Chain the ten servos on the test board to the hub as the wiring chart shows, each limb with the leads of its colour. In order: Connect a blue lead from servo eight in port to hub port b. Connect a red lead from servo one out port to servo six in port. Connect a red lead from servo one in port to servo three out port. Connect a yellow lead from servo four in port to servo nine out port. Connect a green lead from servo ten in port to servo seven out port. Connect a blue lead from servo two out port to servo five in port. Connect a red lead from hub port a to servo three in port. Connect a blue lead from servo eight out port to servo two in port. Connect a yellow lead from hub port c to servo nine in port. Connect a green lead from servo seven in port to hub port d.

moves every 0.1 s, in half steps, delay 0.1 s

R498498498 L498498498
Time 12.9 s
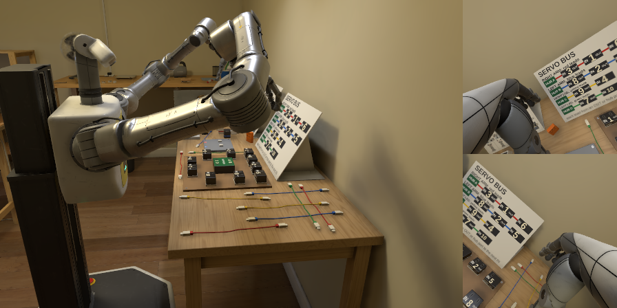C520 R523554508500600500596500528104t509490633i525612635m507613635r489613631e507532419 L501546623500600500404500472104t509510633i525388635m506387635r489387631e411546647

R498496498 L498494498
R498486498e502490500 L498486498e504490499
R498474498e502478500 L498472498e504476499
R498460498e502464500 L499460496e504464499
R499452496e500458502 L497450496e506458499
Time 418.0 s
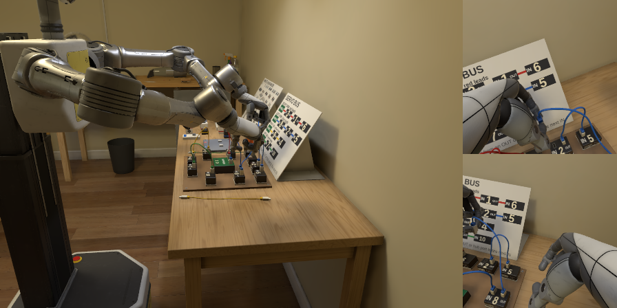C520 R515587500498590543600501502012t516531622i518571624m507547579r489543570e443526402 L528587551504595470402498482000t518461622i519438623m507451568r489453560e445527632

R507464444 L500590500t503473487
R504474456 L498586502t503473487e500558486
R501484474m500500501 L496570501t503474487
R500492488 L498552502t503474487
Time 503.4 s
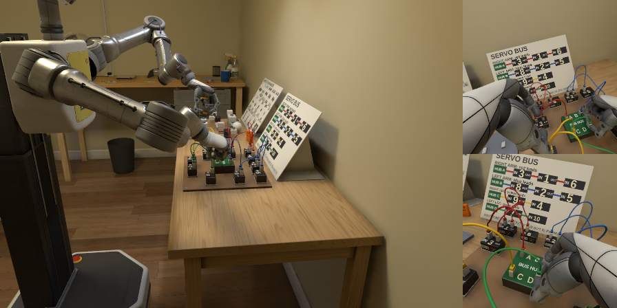C520 R489614547495591541600502508000t518541622i519564624m507548568r489547560e461551436 L476576580507592461402499479013t516470622i518429624m507453580r489457571e407496666

Rt504528485
Rt504528485
Rt504528485
Rt504528485
R498506498500504500500t504528485
R497516494500508500500t504528485
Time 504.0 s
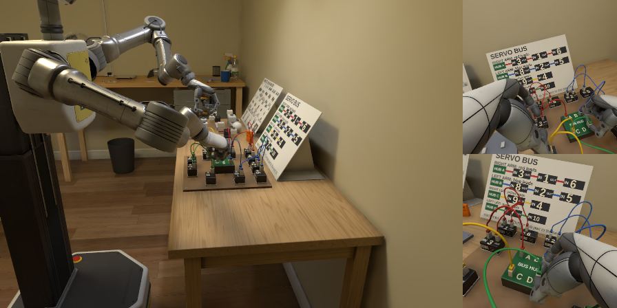C520 R489614546495591541600502508000t518541622i519564624m507548568r489547560e461551436 L477577580507592461402499479013t516470622i518429624m507453580r489457571e407496666

R497518494t504528485
R498512498t504528485
R498510498t504528486
R498512498t504528486
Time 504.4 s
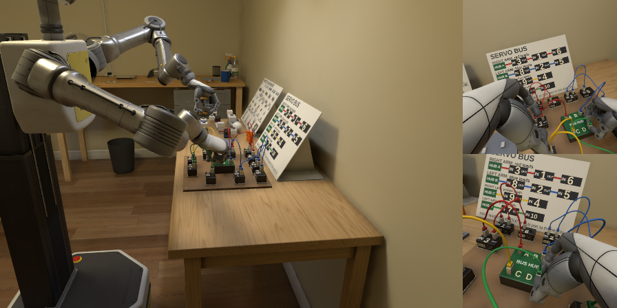C520 R489616546497591541600501505000t518541622i519564624m507548568r489547560e460554436 L476576580507592462402499479013t516470622i518429624m507453580r489457571e407496666

R498514498t504528486
R498514500t504528486
R498514500t504527486
R498514500t504528486
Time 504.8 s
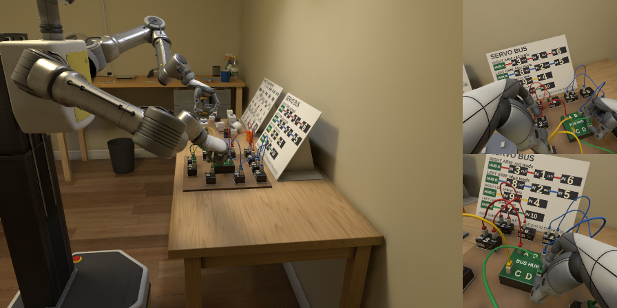C520 R489617546497591541600501505000t518541622i519564623m507548568r489547560e460555436 L476577580507592461402499479013t516470622i518429624m507453580r489457571e407496666

R498514500t503528486
R498514500t503528486
R496510497t504528486
R496514497t504528486
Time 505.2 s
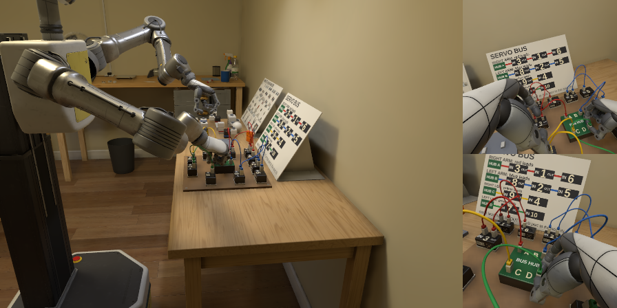C520 R489618546497591541600501505000t518541622i519564623m507548568r489547560e460556436 L476577580507592462402499479013t516470622i518429624m507453580r489457571e407496666

Rt504528486
R498516500t503528486
Rt503528486
Rt503528486
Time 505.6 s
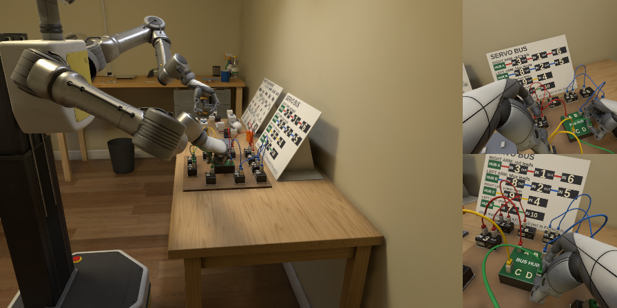C520 R489618546497591541600501505000t518541622i519564623m507548568r489547560e460556436 L476576580507592462402499479013t516470622i518429624m507453580r489457571e407496666

Rt503528486
Rt503528486
Rt503527487 L500498500t500501500i500499500
R496508499t503526487i505475485 L501496506t500502500
R496500499t502523490i504479488 L504494515500502500500
R496498499t501510497i502490496 L508488529502504500500t499504500i499496500
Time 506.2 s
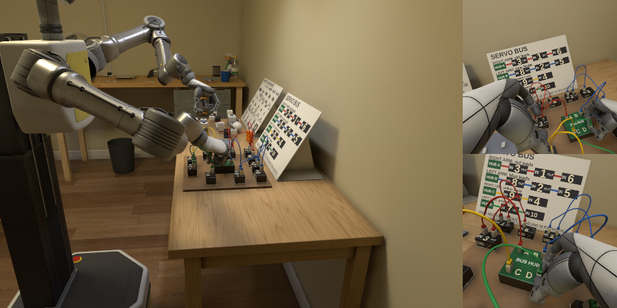C520 R489618546497591541600501505000t518541622i519564623m507548568r489547560e460556436 L477576581507592462402499479014t516471622i518428624m507453580r489457571e407496666

Rt500500499i499500500 L513482542504504499500t500501500i499499500
R496498497t500499500i499500500 L517476559504506499500t499504500i499496500
R498496498t500500499 L521474569504508499500t500501500i500499500e456474512
R499490492 L521474569504508501500t499504500i499496500
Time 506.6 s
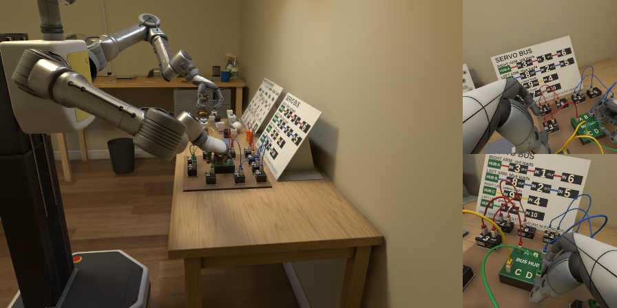C520 R489618545497591541600502505002t518539622i519566624m507548568r489547560e460556436 L480573591506593463401500483019t516474622i517424624m507453580r489457571e400493668

R500480486t500499500i500499499 L519476559504506501500t500501500i500499500
R501464476t499495500i499503499 L513482542504504499500t499504500i499496500
R502450470500500500500t498490500i499507499m500499505r500498504e502456472 L507488525t499506501i500494501
R505438460t499492500i499506500m500498508r500497507e500442466 L504494513t498507503i499493502
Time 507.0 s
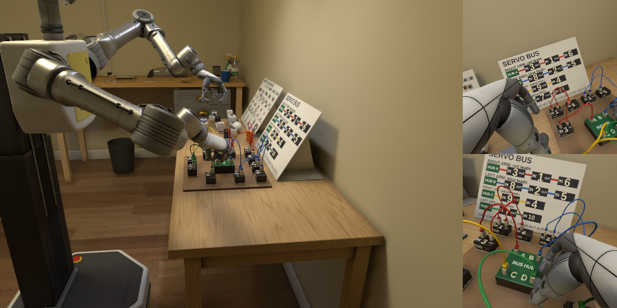C520 R489613542497591541600502505006t517536622i518568623m507548568r489547561e459553433 L484569602505594465401500487024t515477622i517421624m507453580r489457571e393489670

R506426454m500498508r500497507 Lt499505502
R507412448i500500501m499500506r500499506
R505402444t500498500i500501500m499501504r500500504 L496498497
R508404439498498502500t500497501i500502500e479410447
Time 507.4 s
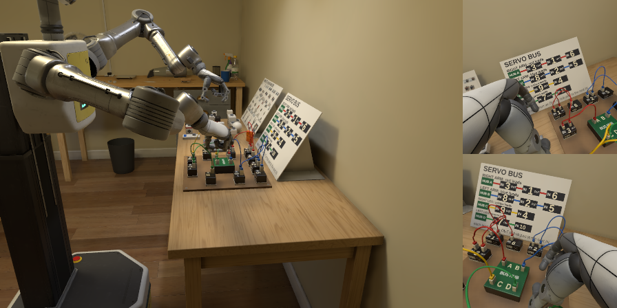C520 R491597533497591541600501504013t516530622i518572624m507547578r489543569e458541424 L484569603505594465401500487033t514483624i516415626m507453580r489457571e392489670

R511410433496496499500t500499501i500501500m500500502e471408444
R516418425494494499500t499496500i499503500e461408444
R517424419492492499500t500499500i500501500e451418439
R517434419492492499500t499496500i499504500e448428447
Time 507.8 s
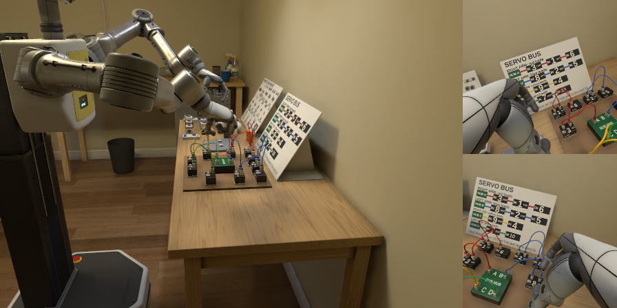C520 R494580519496592538600501507018t516527622i517575624m507547580r489544571e452522412 L484569603505594466401500487034t514484624i516415626m507453580r489457571e392488670

R516444425492492499500t500499500i500501500
R513456445494494499500t499496500i499504500
R509472463496496501500t499494500i499506500
R505486480t498492502i499508502
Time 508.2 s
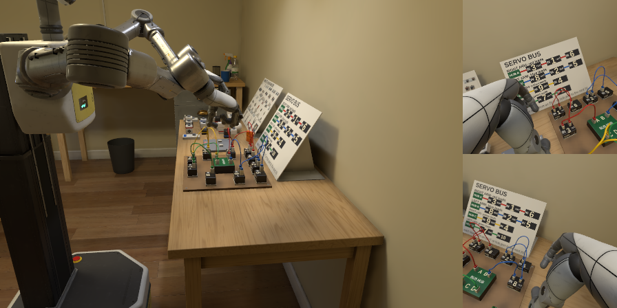C520 R497570506495594534599501512023t515523622i517579624m507547580r489544571e442510403 L484569603505594466401500487034t514484624i516415626m507453580r489457571e392489670

hold
hold
hold
hold
hold
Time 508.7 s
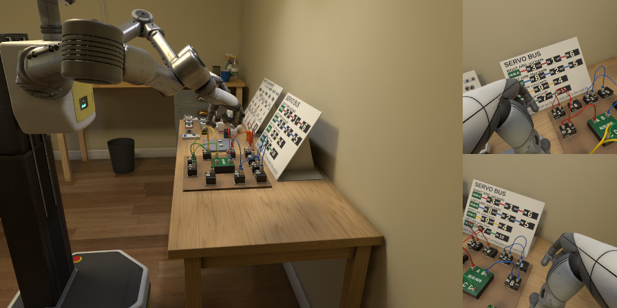C520 R497569504494594533599502513033t514516624i516585626m507547580r489544571e440508401 L484569603505594466401500487034t514484624i516415626m507453580r489457571e392489670

R498498500
hold
hold
hold
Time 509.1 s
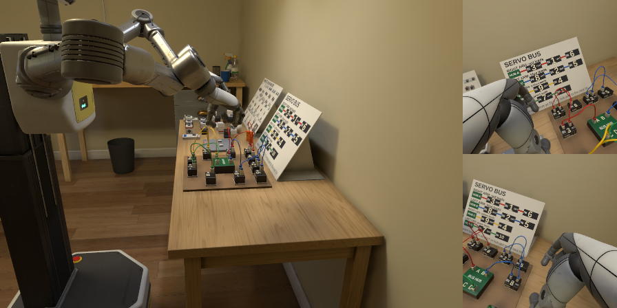C520 R497569504494594533599502512034t514516624i516585626m507547580r489544571e440508401 L484569603505594466401500487034t514484624i516415626m507453580r489457571e392489670

hold
hold
hold
hold
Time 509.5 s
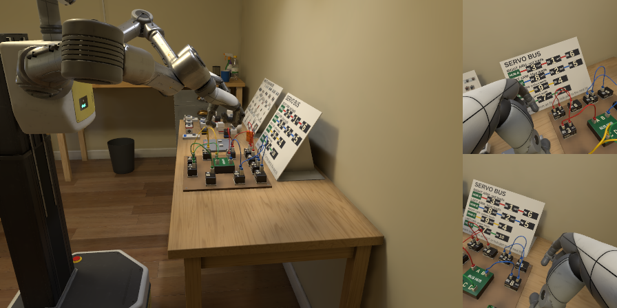C520 R497569504494594533599502512034t514516624i516585626m507547580r489544571e440508401 L484569603505594466401500487034t514484624i516415626m507453580r489457571e392489670

done
